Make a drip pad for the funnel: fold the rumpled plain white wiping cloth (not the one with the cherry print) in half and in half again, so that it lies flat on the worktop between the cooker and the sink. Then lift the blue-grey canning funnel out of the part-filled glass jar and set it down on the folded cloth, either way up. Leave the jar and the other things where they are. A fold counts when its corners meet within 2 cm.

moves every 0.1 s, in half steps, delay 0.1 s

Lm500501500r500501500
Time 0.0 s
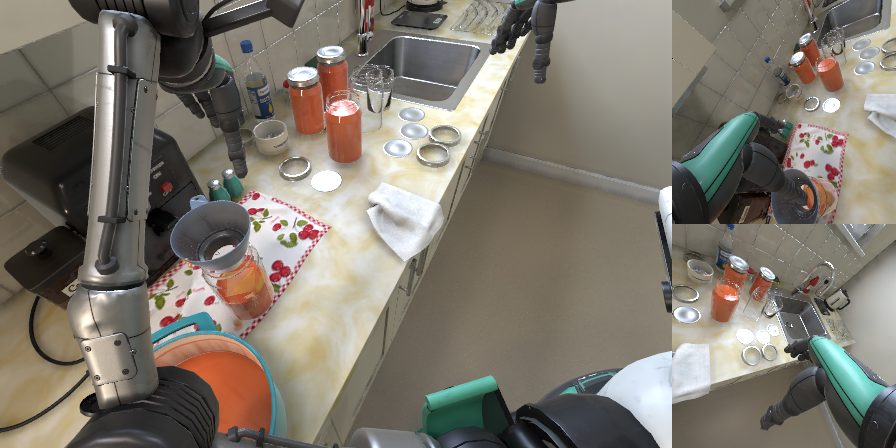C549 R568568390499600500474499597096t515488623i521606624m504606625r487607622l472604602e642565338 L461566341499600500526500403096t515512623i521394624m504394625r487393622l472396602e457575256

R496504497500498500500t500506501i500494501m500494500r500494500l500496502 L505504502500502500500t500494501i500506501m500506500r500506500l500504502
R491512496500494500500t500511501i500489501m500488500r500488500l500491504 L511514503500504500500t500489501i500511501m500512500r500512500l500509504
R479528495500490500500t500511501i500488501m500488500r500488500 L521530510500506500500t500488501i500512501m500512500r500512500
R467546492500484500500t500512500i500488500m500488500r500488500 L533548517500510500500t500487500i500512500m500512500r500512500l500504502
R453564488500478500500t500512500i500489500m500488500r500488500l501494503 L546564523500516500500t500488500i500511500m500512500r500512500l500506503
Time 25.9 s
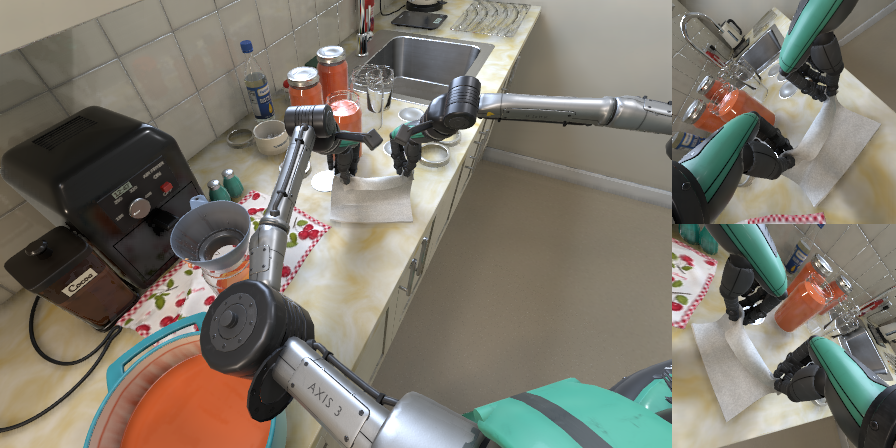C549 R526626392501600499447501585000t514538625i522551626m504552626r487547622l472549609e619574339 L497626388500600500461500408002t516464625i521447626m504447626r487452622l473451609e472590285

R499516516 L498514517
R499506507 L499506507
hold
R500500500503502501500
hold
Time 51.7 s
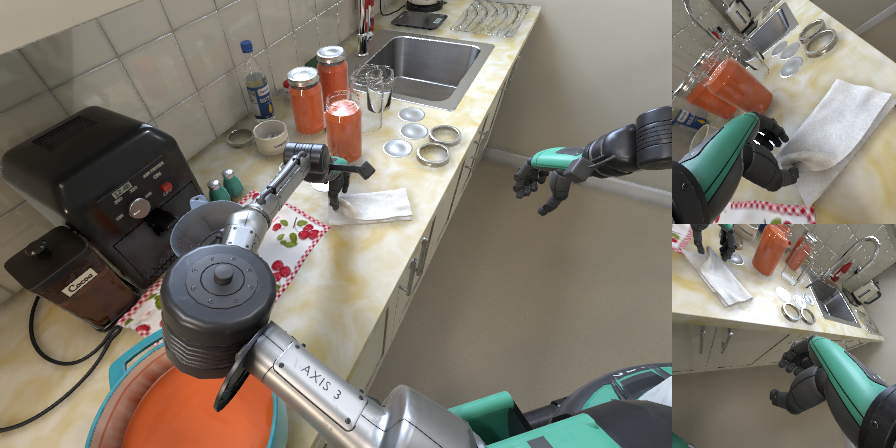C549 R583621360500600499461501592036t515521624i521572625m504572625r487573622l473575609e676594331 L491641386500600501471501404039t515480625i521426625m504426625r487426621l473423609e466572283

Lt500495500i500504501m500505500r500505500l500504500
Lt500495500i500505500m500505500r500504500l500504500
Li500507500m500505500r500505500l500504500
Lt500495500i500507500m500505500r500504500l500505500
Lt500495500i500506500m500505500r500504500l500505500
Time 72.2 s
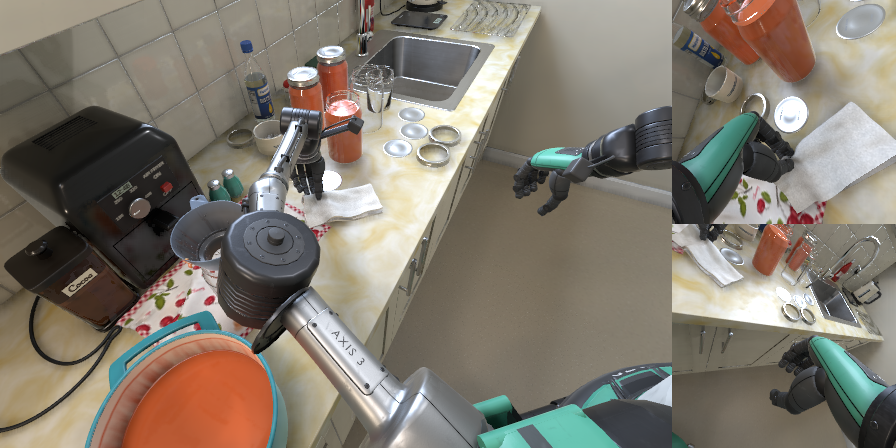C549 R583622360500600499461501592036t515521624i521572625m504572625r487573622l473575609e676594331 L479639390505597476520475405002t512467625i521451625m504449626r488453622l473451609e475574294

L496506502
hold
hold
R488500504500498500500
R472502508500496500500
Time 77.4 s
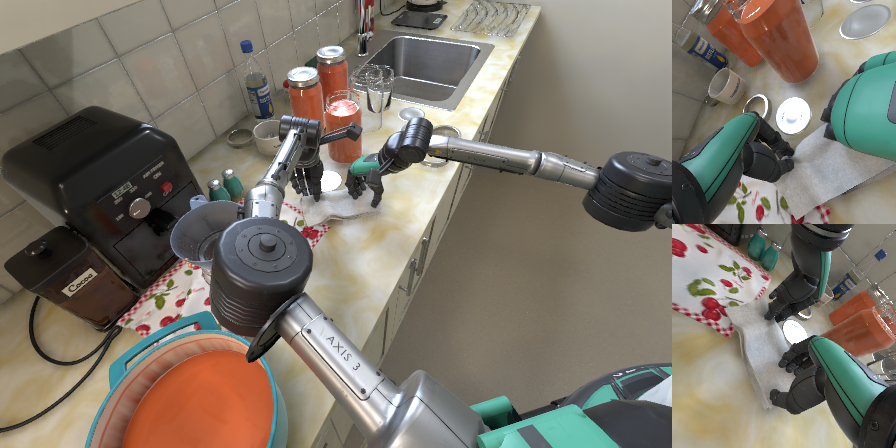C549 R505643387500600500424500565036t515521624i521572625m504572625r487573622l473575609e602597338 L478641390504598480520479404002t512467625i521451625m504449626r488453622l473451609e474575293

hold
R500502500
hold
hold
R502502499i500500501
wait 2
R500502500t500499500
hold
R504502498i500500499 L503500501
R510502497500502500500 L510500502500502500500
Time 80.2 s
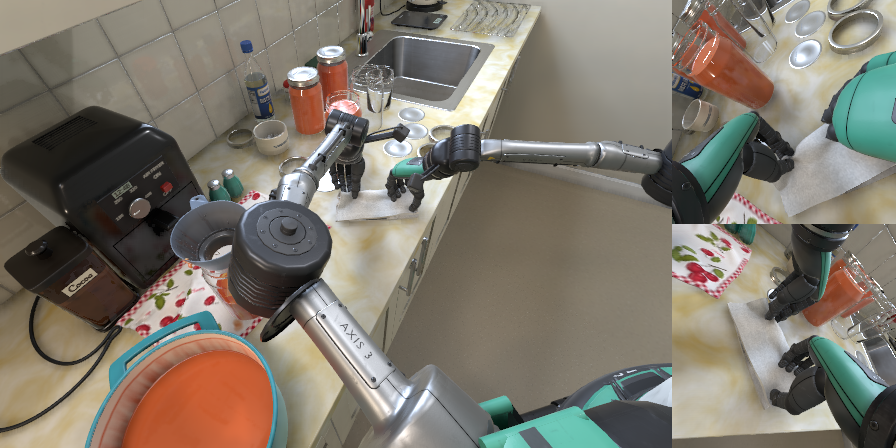C549 R527643384500600500435499576036t515521624i521573626m505572625r487573622l473575609e627594345 L501641391501598480505479402002t513467625i521451625m504449626r488453622l473451609e478573297

Rt499499500 Lt502514499i500476501m500478500r500479500l501475499
Rm500500501 Lt502517500i500478498m500484499r501487499
Lt500509501i500488499m500491500r501492498
Rt499499501 Lt500502500r500494499
hold
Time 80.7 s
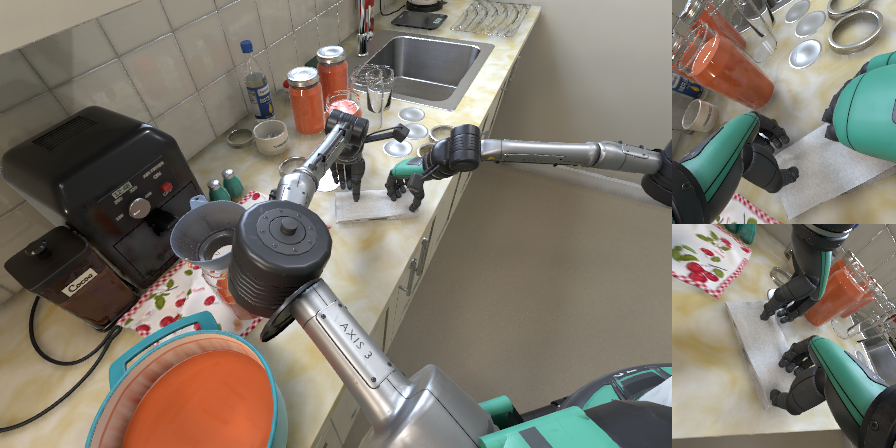C549 R527643384500600500435499576036t515521624i521573625m504572626r487573622l473575609e627594345 L501641391501598480505479402041t515482624i521426625m504426625r487429622l473423609e478573297

Ri499499500 Lt500499500
Lr500499500
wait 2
Ri500500501
Rt500498500i501500501m499501500
R502502499 L500498500
R502498499t500498499 L500492500
R502488499m500501500 L500484500
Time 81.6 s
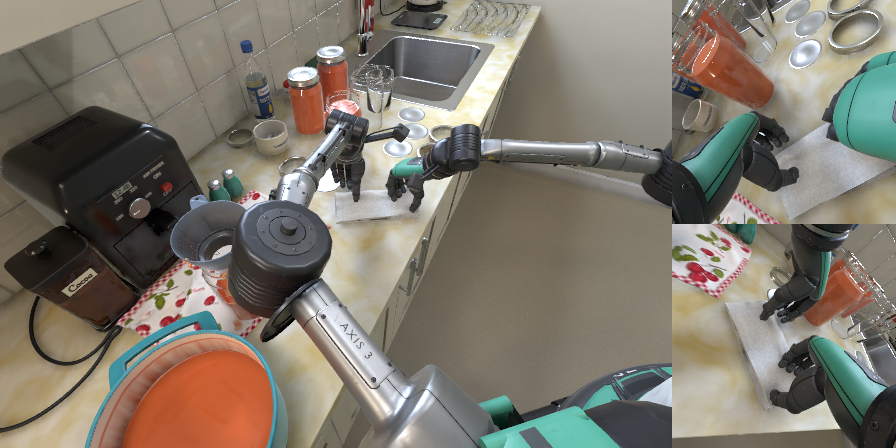C549 R527643384500600500435500576036t515521625i521572626m503573625r487573622l473575609e627594345 L501641391501598479505479402042t515481625i521425626m504425625r487425621l473422609e478573297

R504476498 L502476499502502499500
R511468494500502500500t499500500m501500500 L501474497502508499500
R522468491500504500500t500501501 L502476495504516498500
R534472487500506500500 L501480493505526497500
R545478483500508500500t501501500 L500488491507534496500
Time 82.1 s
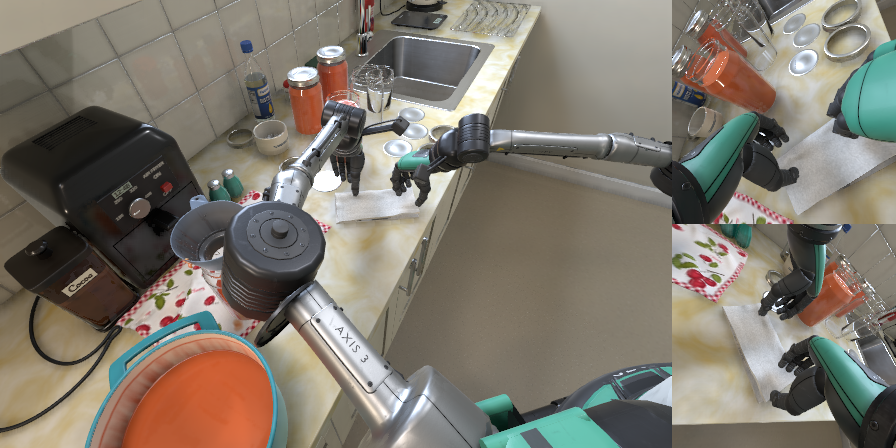C549 R530637383500600500436500577037t514520625i521572626m504573626r487573622l473575609e629592345 L501635391500598481497481402042t515481625i521425626m504425625r487425621l473422609e477572295

R552480478500508500500 L499494489507538496500
R553482477499508498500 L501496488507538496500e482514487
R554482479499508498500 L501494488509540495500e483510484
R554482479499510498500 L501494488509540495500
R554480479500510500500 L501494488509540495500
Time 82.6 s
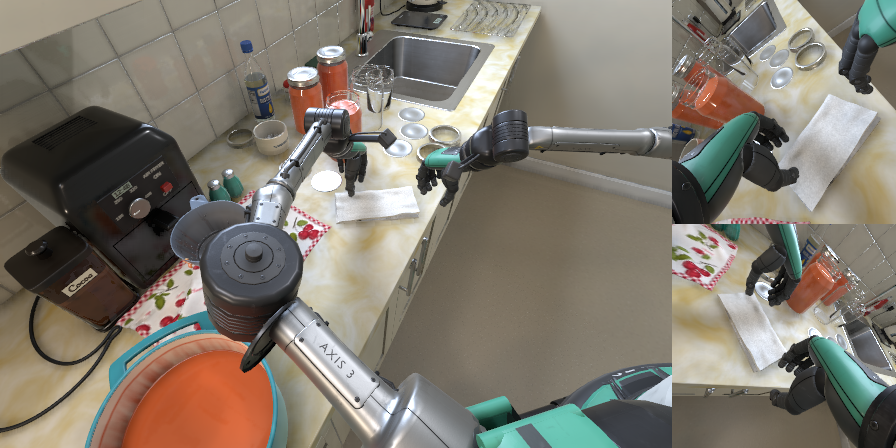C549 R543632378500600501442499581036t515521624i521572626m504573626r487573622l473575609e641590345 L501634389498599489464489407042t515481625i521425626m504425625r487425621l473422609e472575291

R553482477499510498500 L500498487507540496500
R553482477497508499500 L499496489507540496500
R554482479497508499500 L499496489509540495500
R552482480499508498500 L499496489509540495500
R550482479499508498500 L499496489507540496500
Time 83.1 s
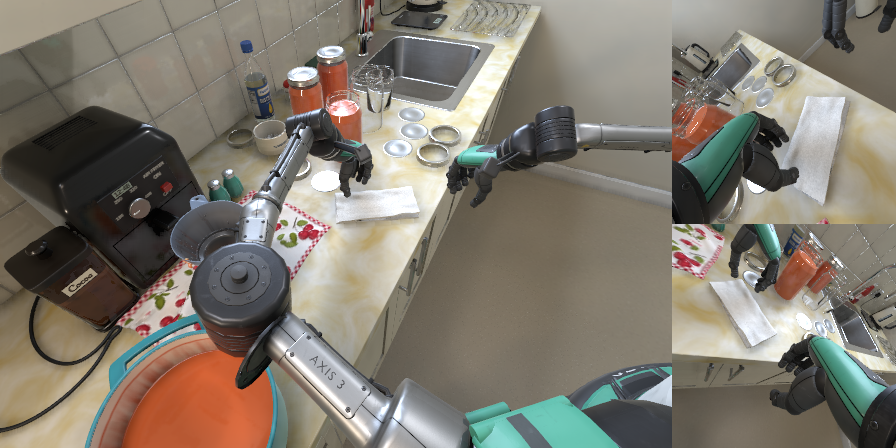C549 R556628372500600500448500585036t515521624i521572626m504573626r487573622l473575609e654587342 L501633386499600496437496423042t515481625i521425626m504425625r487425621l473422609e469580289

R548486480499508498500 L497498490504540498500
R544488481500506500500 L495502491502540499500
R541490483500506500500 L495506491502540499500e516508523
R538492482 L494506492501540497500
R537492481497504499500 L494506492500540500500
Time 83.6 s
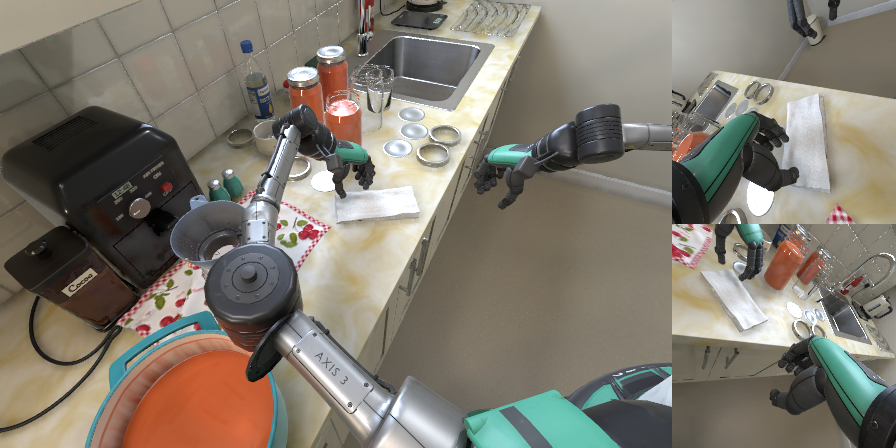C549 R568624367500600501454499589036t515521624i521572626m504573626r487573622l473575609e664586338 L500633384500600500412500452042t515481625i521425626m504425625r487425621l473422609e471584292

R537492481497506499500 L493508490500540500500
R535492484 L494506492500540500500
R533494485500504500500 L494506492500536500500
R528494488 L497504495498530501500
R520496490499502498500 L497502495498522501500
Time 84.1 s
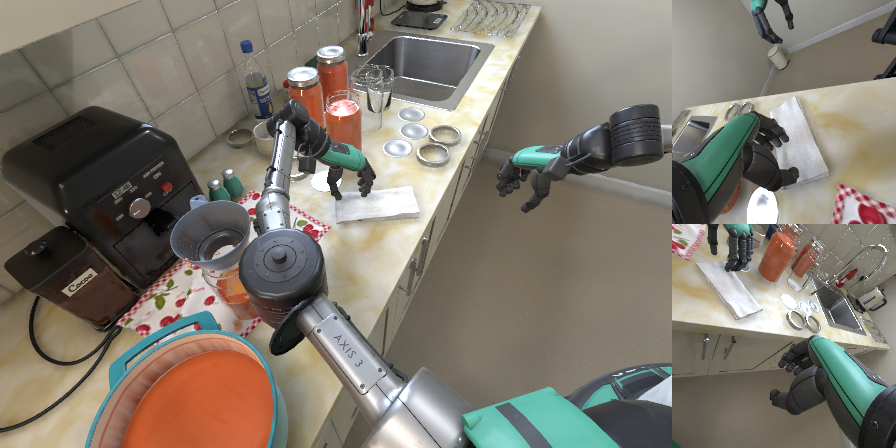C549 R577622363500600500457500591036t515521624i521572626m504573626r487573622l473575609e672586334 L498635382501600500401501484042t515481625i521425626m504425625r487425621l473422609e478587299

R511498494 L499500498500512500500
L497500499
hold
hold
hold
L500508500
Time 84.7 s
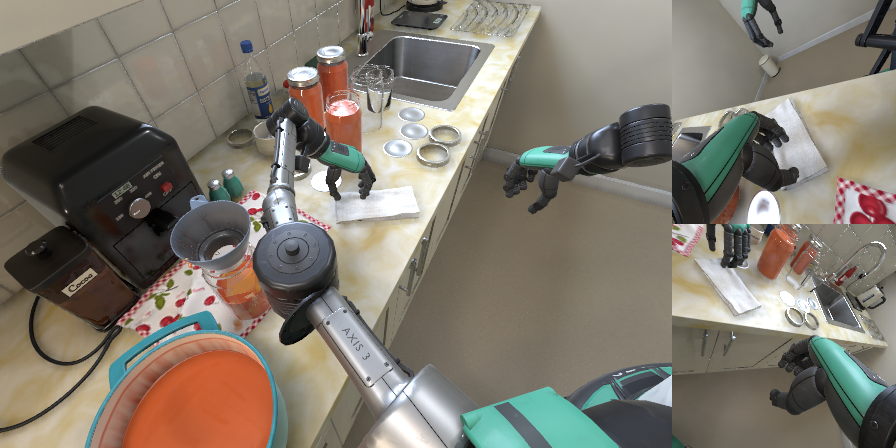C549 R579622362501600499458501591036t515521624i521572626m504573626r487573622l473575609e675586332 L497635382501600500400501492042t515481625i521425626m504425625r487425621l473422609e481587301

L500522500501502502500
L503536501
L503538501
L503532501
L500520500
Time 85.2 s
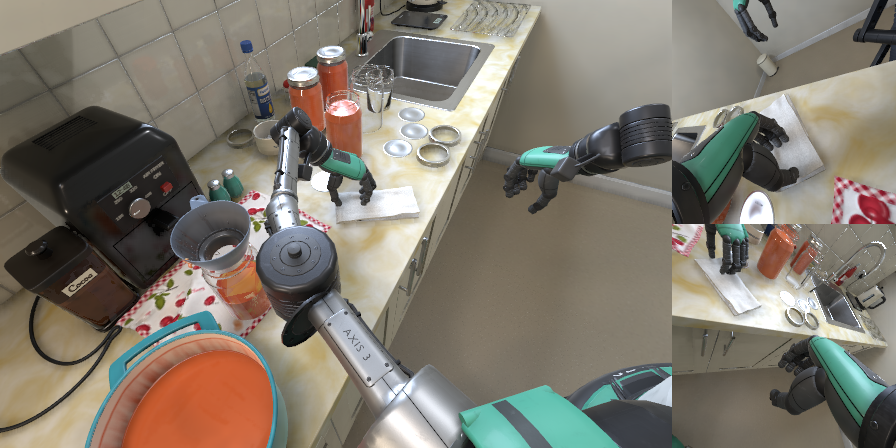C549 R579622362501600499458501591036t515521624i521572626m504573626r487573622l473575609e675586332 L498641382500600500400500493042t515481625i521425626m504425625r487425621l473422609e481590302

L502510499
L500506500
L500506500
L500506500
Li500501500
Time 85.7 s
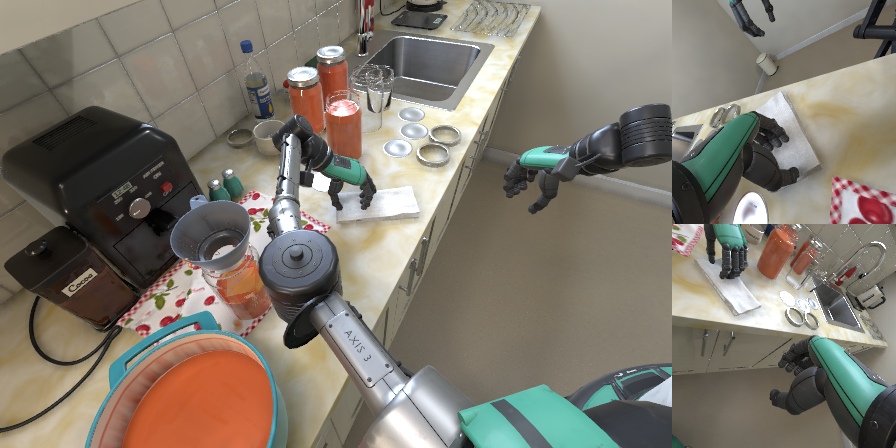C549 R579622362501600499458501591036t515521624i521572626m504573626r487573622l473575609e675586332 L498644382500600500400500493041t515481625i521425626m504425625r487425621l473422609e482591302

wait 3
R500498500 L499506498
hold
L498508501498502501500
Lt500499499
Li500500499
hold
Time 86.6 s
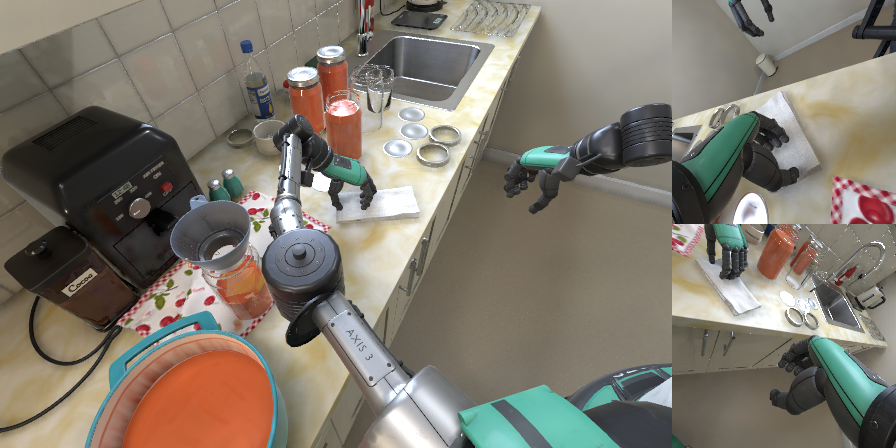C549 R579622362501600499458501591036t515521624i521572626m504573626r487573622l473575609e675586332 L498644382500600500400500493041t515481624i521426626m504426625r487425621l473422609e483592303

Lm500499500
L499506498
Lt500498500m500501500r500504500l500505500
Lt500493500i500503500m500502500r500505500
Lt501489499i500505500m500503500
Lt501488499i500506500m500504500r500503500l500502500
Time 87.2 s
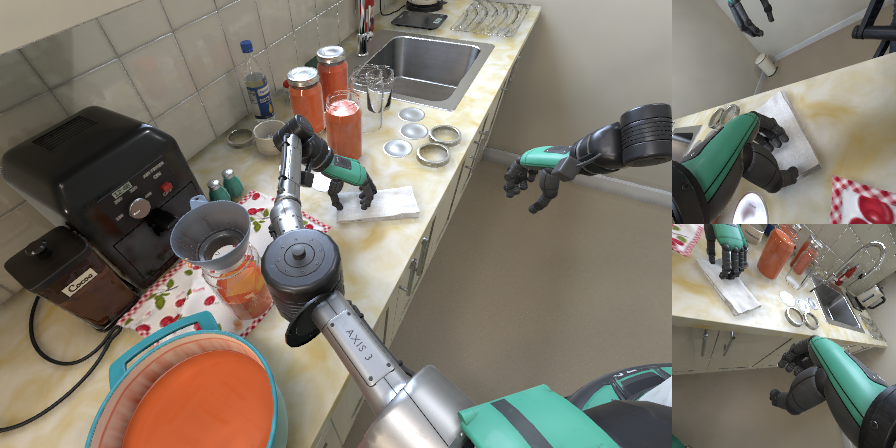C549 R579622362501600499458501591036t515521624i521572626m504573626r487573622l473575609e675586332 L498644382500600500400500494039t515480624i521426625m504426625r487428621l473426609e482592302

L500508500t501488498i500507500m500505500r500503500l500503500
L503508501t501490498i500507499m500505499r500504500l500504500
L504508500t500492498i500507499m500505500r500505500l500505500
L504508500t500494499i500506499m500504500r500505500l500505500
L504506500t500496499i500505499m500504500
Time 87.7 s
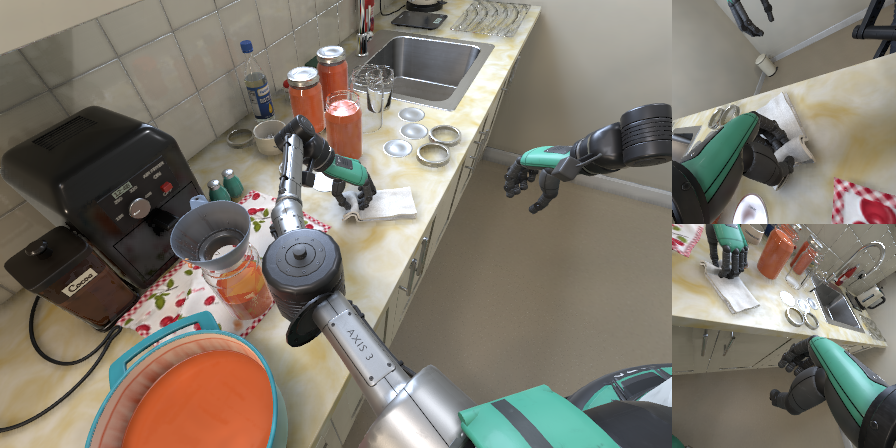C549 R579622362501600499458501591036t515521624i521572626m504573626r487573622l473575609e675586332 L499644382500600500400500494017t516465622i521434624m504432624r487432621l473430609e482592302

L504508500t500496499i500505499m500503500r500503500l500504500
L504508500t500496499m500503500r500503500
L504508500t500496499l500503500
L506508499t500495499i500503500m500502500r500502500
L506508499i500503500l500502500
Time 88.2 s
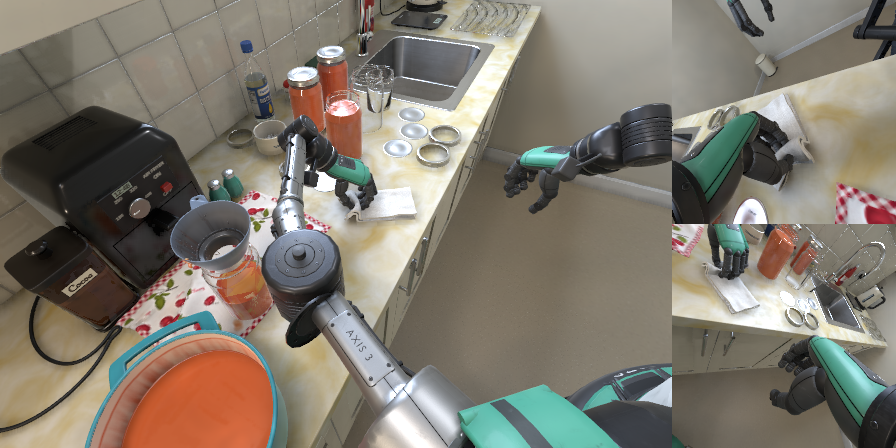C549 R579622362501600499458501591036t515521624i521572626m504573626r487573622l473575609e675586332 L500644382500600500400500493008t516462621i521439623m504438623r487439621l473437609e482592302

L506508499t500494499i500503500m500501501r500501500
L506508499t500493498i499504499m500501500r500501500
L507508501m500502500r500502500l500502500
L507508501t501492497i500504499m500502500
hold
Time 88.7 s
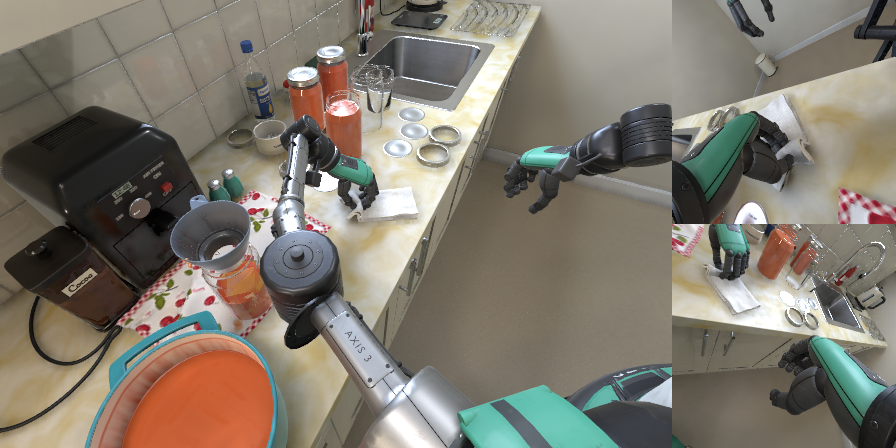C549 R579622362501600499458501591036t515521624i521572626m504573626r487573622l473575609e675586332 L502644382500600500400500493006t516462622i520440624m504440623r487441621l473439609e482592302

hold
Li500505499
hold
Lr500501501
Lm500502500l500501500
Lr500501500
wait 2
L502502499t500491498
L502494499
L504480498i499505499
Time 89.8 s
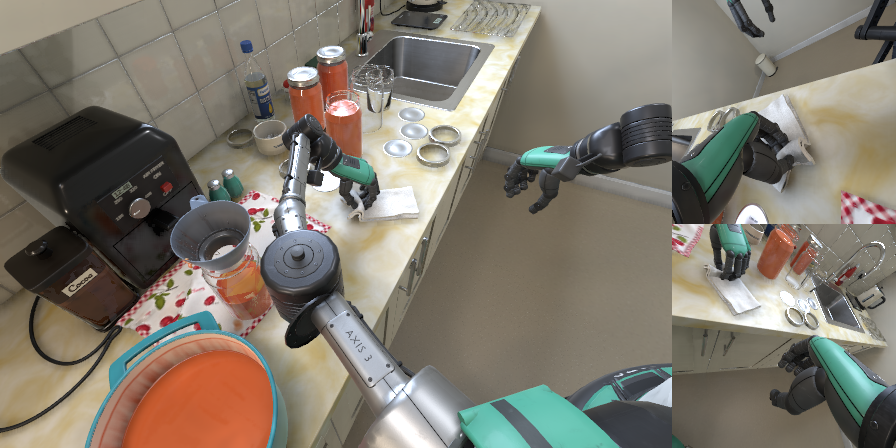C549 R579622362501600499458501591036t515521624i521572626m504573626r487573622l473575609e675586332 L503644382500600500400500493006t516462622i521441624m504441624r487443621l473441609e482592302

L506466499499498503500t501490496i499506498m500503499r500501500l500501500
L515456499500498509500i500507498m500504499r500502500l500502500
L523454501499498516500i500507498
L534462500499500523500t501490497
L539468502498500530500
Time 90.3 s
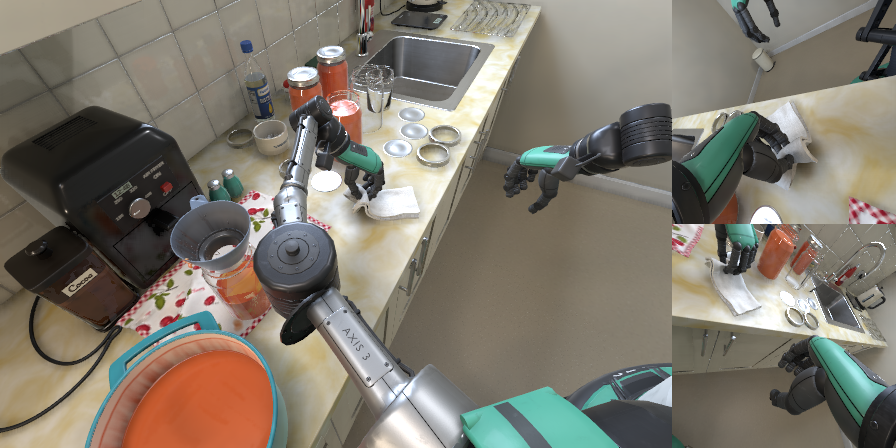C549 R579622362501600499458501591036t515521624i521572626m504573626r487573622l473575609e675586332 L506635382492600499401492492005t516462623i521441625m504442625r487445621l473443609e481588302

L542478503496500536500
L542484503496500536500t501489496i500507498
L539492502496500536500m500504499r500501500l500501500e539464518
L538496503499500537500t501488496e540470520
L535500502499500537500e542478521
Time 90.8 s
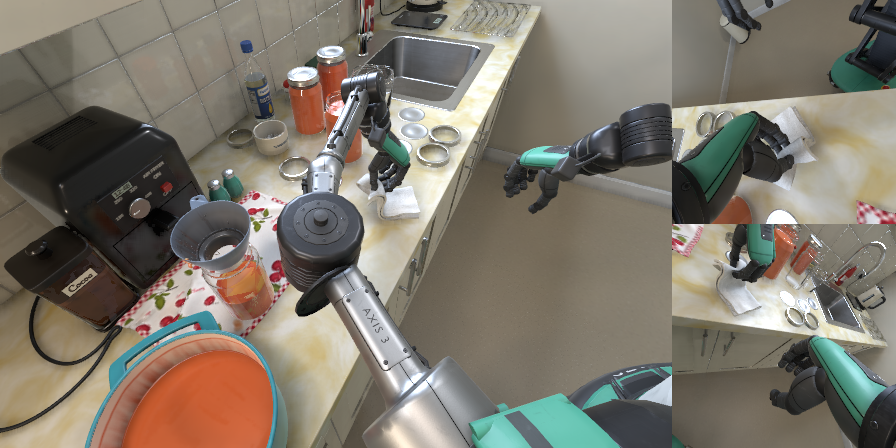C549 R579622362501600499458501591036t515521624i521572626m504573626r487573622l473575609e675586332 L514631383462592497408462493005t516462623i521442625m504443625r487446621l473444609e488579306

L535506502496500536500i499507498e550488522
L531506504498500535500r500501500e552488522
L530512502498500535500l500501500e556488521
L527516500497500538500t501487495m501504499e558498520
L525516501496500536500e562502520
